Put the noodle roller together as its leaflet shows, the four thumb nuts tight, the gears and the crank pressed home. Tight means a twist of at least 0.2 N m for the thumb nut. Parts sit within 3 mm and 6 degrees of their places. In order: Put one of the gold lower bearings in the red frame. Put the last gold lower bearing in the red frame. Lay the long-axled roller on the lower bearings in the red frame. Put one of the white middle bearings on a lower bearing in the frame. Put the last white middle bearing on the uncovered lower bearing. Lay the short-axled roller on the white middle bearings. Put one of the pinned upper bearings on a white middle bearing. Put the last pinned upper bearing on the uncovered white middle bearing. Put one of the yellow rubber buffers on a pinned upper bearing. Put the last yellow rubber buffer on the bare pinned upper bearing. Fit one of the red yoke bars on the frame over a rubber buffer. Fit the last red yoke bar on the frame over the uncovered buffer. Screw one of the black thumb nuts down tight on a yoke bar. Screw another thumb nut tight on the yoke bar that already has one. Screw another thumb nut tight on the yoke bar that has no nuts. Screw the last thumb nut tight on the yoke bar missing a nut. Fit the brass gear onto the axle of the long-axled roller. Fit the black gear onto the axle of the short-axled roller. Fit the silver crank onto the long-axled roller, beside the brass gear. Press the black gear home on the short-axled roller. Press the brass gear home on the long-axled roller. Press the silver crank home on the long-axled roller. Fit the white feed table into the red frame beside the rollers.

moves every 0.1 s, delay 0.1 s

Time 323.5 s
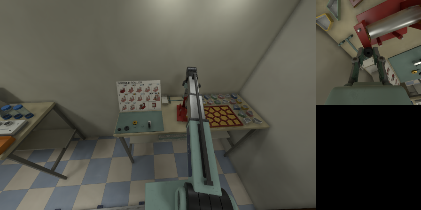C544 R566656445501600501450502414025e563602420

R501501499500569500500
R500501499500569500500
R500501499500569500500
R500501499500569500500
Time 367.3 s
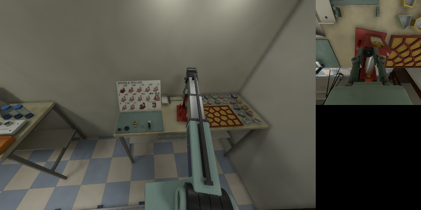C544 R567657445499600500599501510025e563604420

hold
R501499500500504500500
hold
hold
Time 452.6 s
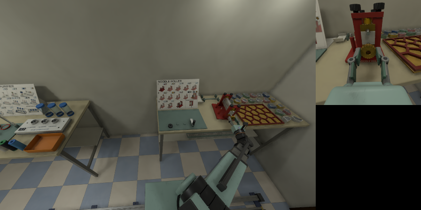C543 R662680396511500599599499489039e636671326

R500500503
R500499503
R500499503
R500499503
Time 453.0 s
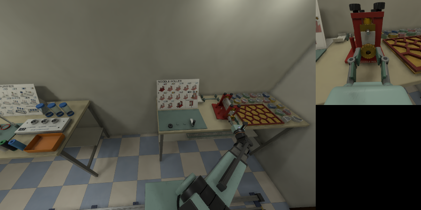C543 R662680397511500599599499489039e636671327

R500500503
R501500502
R501500502
hold
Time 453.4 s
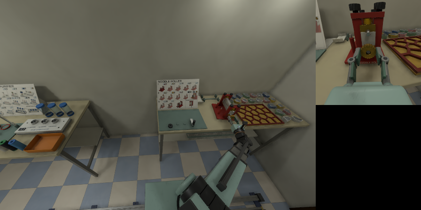C543 R662680398511500599599500489039e636671328

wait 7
R500500501
R501500502
R501500504
R501499505
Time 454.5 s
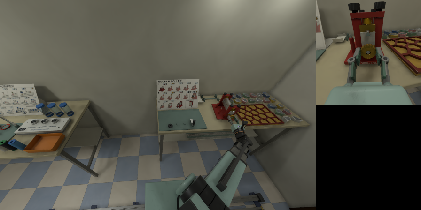C543 R663680399511500599599499489039e637671328

R501499507
R501499508
R501499509
R501499508
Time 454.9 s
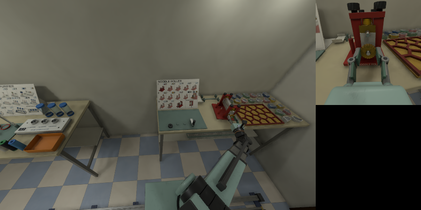C543 R663680401511500599599499489039e637671330

R501499507
R500499505
R500499505
R500499504
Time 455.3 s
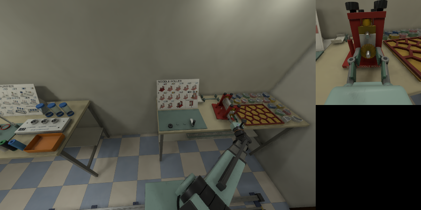C543 R663680403511500599599500489039e637671332

R500500504
R500500503
hold
hold
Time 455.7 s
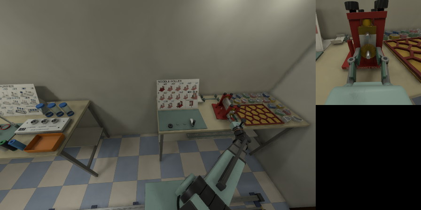C543 R663680404511500599599500489039e637671333

R500499501
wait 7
R500500501
hold
R500500502
R500500503
R501500504
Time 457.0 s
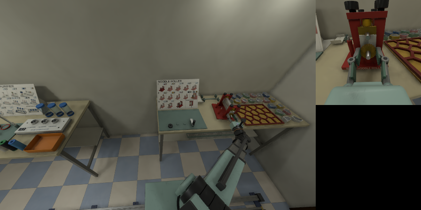C543 R663680405511500599599500489039e637671333

R501500504
R501499504
R500499505
hold
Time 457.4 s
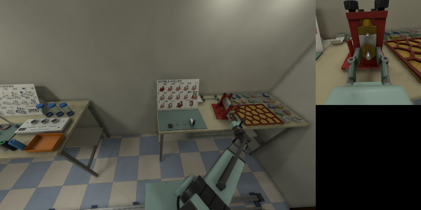C543 R663680405511500599599499489039e638671334

R501499506
R501500507
hold
hold
hold
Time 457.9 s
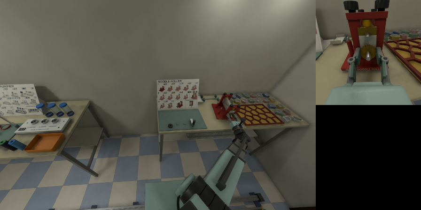C543 R663680406511500599599499489039e638671334

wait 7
R500500506
R500500507
hold
R501500508
R501500509
hold
R501500509
hold
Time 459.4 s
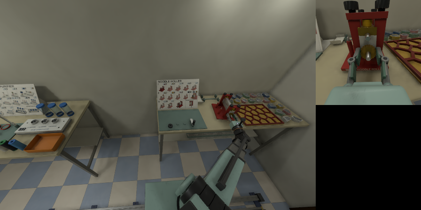C544 R665681403512500599599499488039e639672332

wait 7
R501500508
R501501507
R501501506
R500501504
R500501503
R500501502
R500501501
R499501499
R499501498
R499501497
R499501496
hold
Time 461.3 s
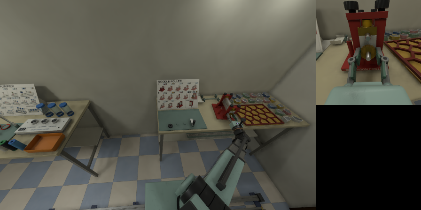C543 R663680405511500599599499489039e637671334

R499500497
hold
R500500498
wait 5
R500500498500500500515
hold
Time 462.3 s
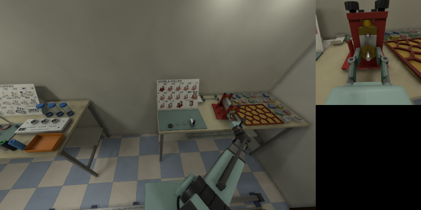C543 R663680405511500599599499489039e637671333

hold
hold
hold
R500501500
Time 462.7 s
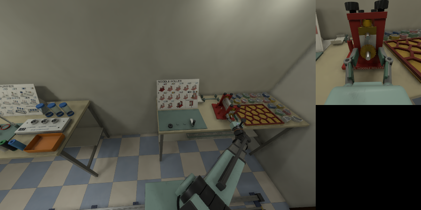C543 R663680404511500599599499489054e637671333

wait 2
R500500497
R499500493
R498500487
R498500483
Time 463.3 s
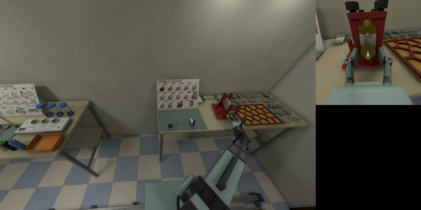C543 R663680403511500599599500489054e637671332

R497500478
R495498474499500500500
R482491473494498499500
R468482476488496498500
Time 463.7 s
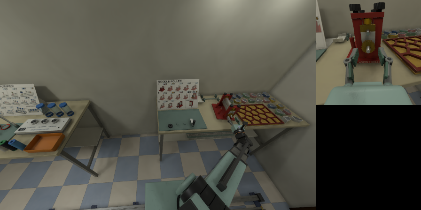C543 R662680396511500599599499489054e636671327

R454476484483495496500
R447474492480494496500
R443476502479493495500
R441479509478492495500
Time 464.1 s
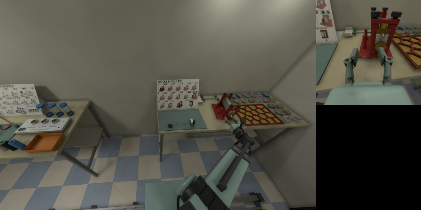C543 R648673392506517598600495495054e627658321

R440480513477492495500
R440481514477492495500
R440482514477493495500
R440483514477492495500
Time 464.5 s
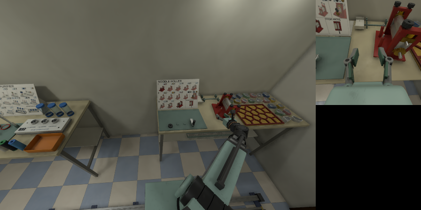C543 R629667396499541591599489506054e613642325

R440484514477492495500
R439486513477492495504
R438492508478493495500
R436497502479493495500
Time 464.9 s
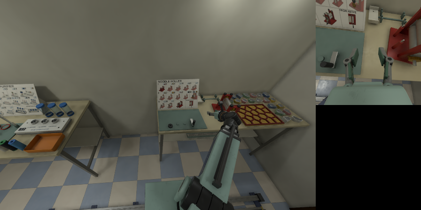C543 R610662400494562578598487517058e599628334

R436501498479493495500
R436502496479493496500
R435502496479493496500
R434501496479493496500
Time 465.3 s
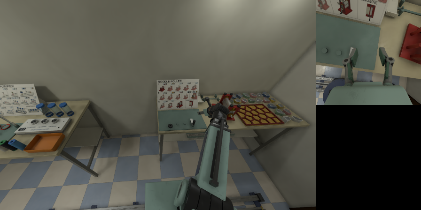C543 R588662400493580559595487528058e580618343

R433500495479492495500
R433500495479492496500
R434502493479493496500
R436506492480493496500
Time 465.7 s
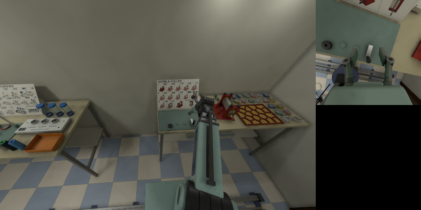C543 R567662398493592539592490539058e564613351

R437511489481494496500
R439515487482494497500
R440518484483494497500
R441521484484494497500
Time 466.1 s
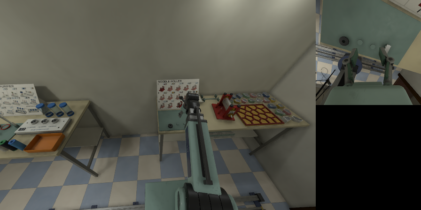C543 R550666395496597522589494545058e551613356

R443523484484494497500
R447525486485495497500
R459531489488496498500
R471537492492497499500
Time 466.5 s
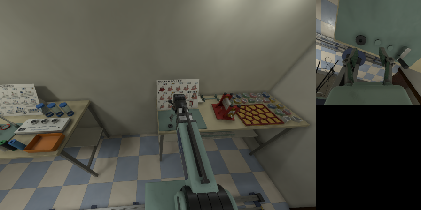C543 R533673390499600505586499551058e536617361

R484535495
R493528498
R498519500
R501513500
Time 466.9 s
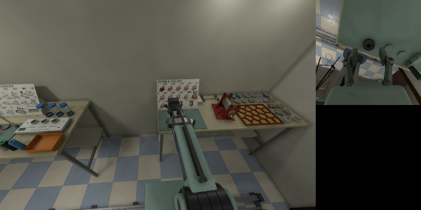C543 R527683388499600500585501553058e529625363

R501508500
hold
hold
hold
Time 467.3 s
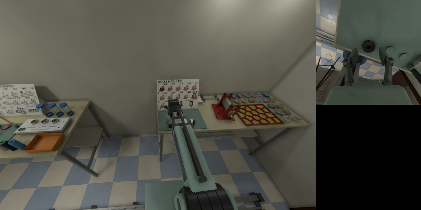C543 R527686389499600500585501553058e529628363

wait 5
R500503500
R500506500
R501511500
R501514500
R501516500
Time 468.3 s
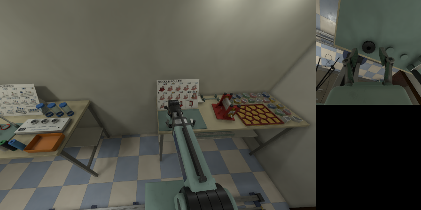C543 R527687389499600500585501553058e529629363

R501515500
R500513500
R500510500
R500507500
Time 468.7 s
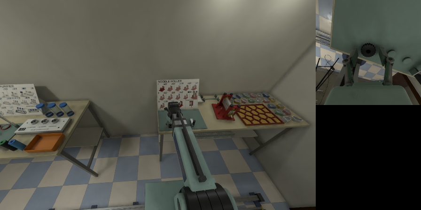C543 R528692389499600500585501553058e530633363

hold
R500501500
hold
hold
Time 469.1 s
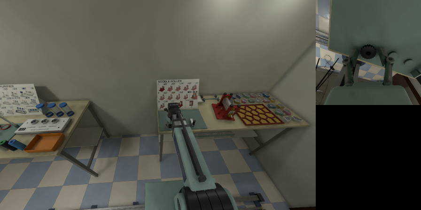C543 R528694389499600500585501553058e530634363

R500500500500500500470
hold
hold
hold
hold
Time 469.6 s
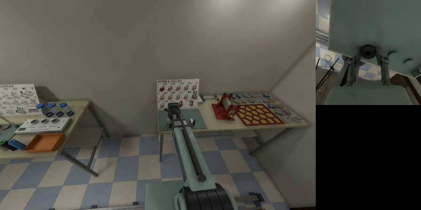C543 R528694389499600500585501553039e530634363

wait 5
R500494500
R500486500
R500475500
R501466501
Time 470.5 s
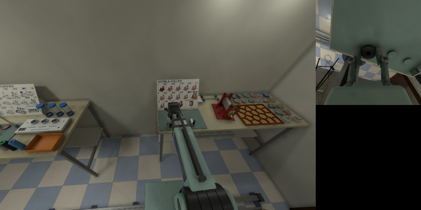C543 R528690389499600500585501553039e530632363

R510459504502501501500
R521456507506503501500
R534458511510504502500
R544461514513505503500
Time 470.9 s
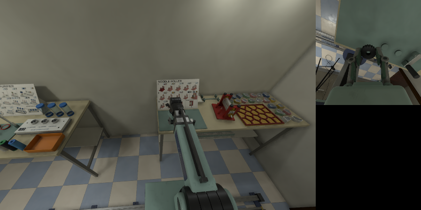C543 R532677390498600505586499551039e534621362

R550465516515505503500
R554468517516506503500
R556473514517506503500
R558478512518506503500
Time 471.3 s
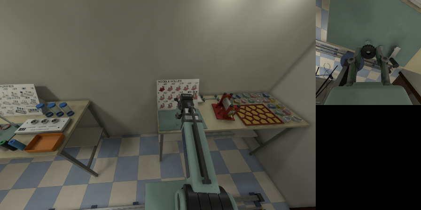C543 R546668395495598519589496546039e545615359

R560484510519506503500
R562489509519507503500
R563493509520507504500
R564495509520507504500
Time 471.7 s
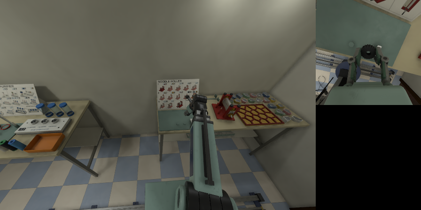C543 R565663398493592538592491539039e560613353

R565496508520507504500
R565495507520507503500
R565494506520507503500
R565494506520507503500
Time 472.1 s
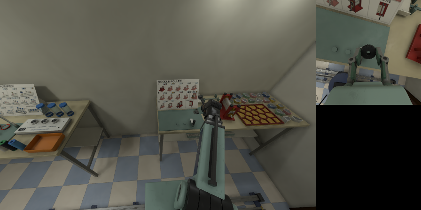C543 R585661401492581558595488530039e576616346

R565494505520507504500
R566495504520508504500
R564500499520508504500
R563503493521508504500
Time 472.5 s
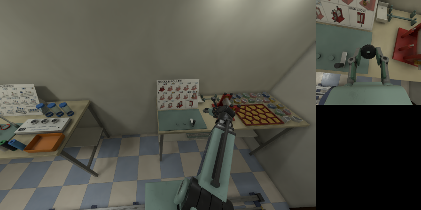C543 R607659402494565576597487519039e596623338

R562507488522508505500
R562508485523509505500
R562509485523509505500
R562509486523509505500
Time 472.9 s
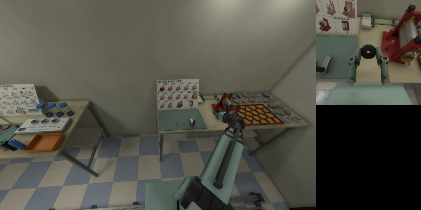C543 R624661399497547588599489509039e606631332

R562509487523509504500
R561509488523509505500
R561512490523508504500
R560514493522508505500
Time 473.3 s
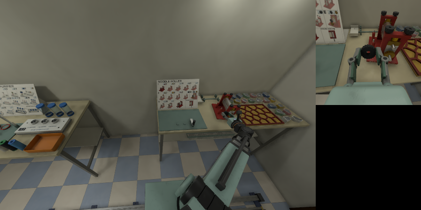C543 R646665395505521598600494496039e623647324

R554514499520507504500
R545512503516506503500
R529508507510504502500
R516504508
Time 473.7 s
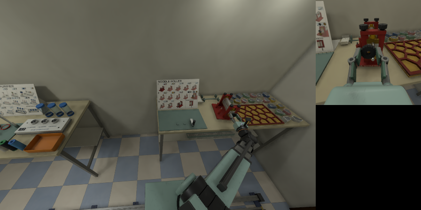C543 R660668395510504599599499490039e632658324

R506502508
R502501507
hold
hold
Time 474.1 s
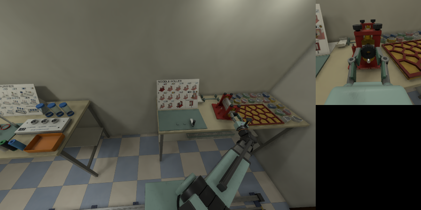C543 R662669397511501599599500489039e635661326

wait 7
R500499501
hold
R501499503
R501500504
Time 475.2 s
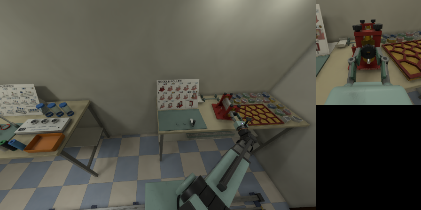C543 R662669398511502599599500489039e635661327

R501500505
R501500506
R501500506
R501500506
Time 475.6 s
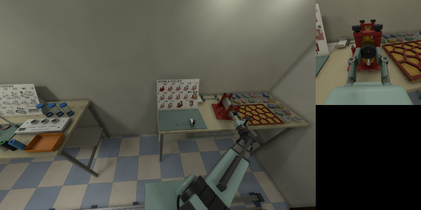C543 R663669399511502599599500489039e636661328

hold
R500500503
R500500502
R500500502
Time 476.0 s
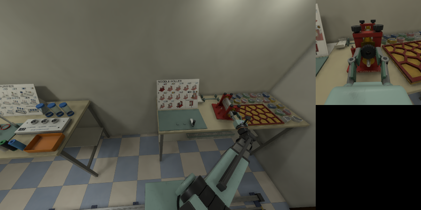C543 R663669401511502599599500489039e636661329

hold
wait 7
R499500500
R499500501
hold
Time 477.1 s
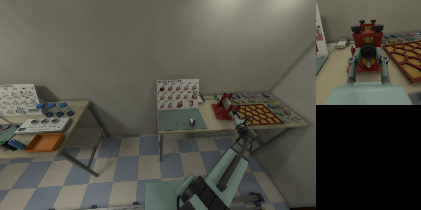C543 R663669401511502599599500489039e636661330

R500500502
R501500502
R501500503
hold
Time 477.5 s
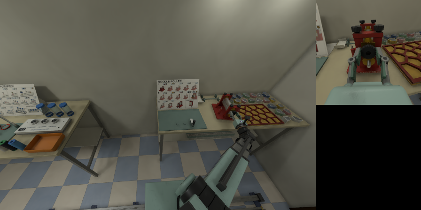C543 R663669402511502599599500489039e636661330

R500500503
hold
R500500503
R500500503
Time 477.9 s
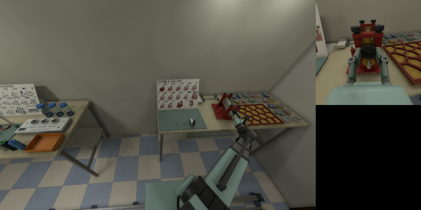C543 R663669402512502599599500488039e636661331

R500500503
R501500503
R500500503
R500500503
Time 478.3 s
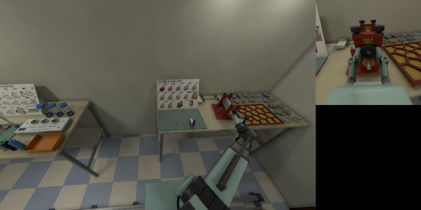C543 R663669403511502599599500489039e636661332

hold
hold
R500500501
hold
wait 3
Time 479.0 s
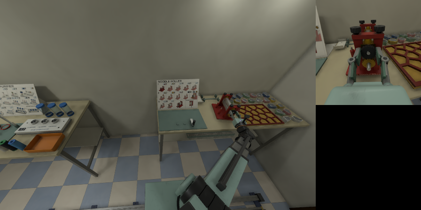C543 R663669404511502599599500489039e636661332

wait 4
R500500501
R500500502
R500501503
R500500503
R501500503
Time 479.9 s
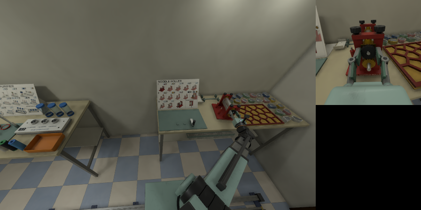C543 R663669404511501599599500489039e636661333

R501500503
R501500503
R501500504
R501500504
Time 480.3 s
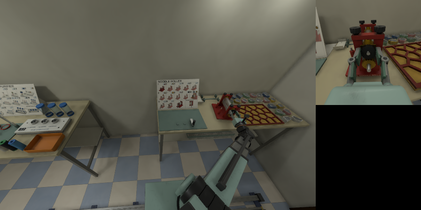C543 R663669405511501599599500489039e637661333

R501500505
R501500506
hold
R501500507
R501500508
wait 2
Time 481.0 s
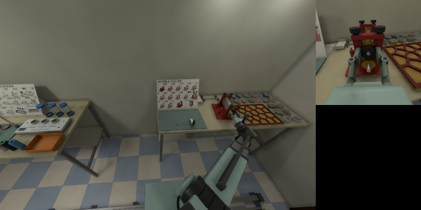C544 R665670403513502599599500487039e638662331

hold
R500500507
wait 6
R501500506
R500500505
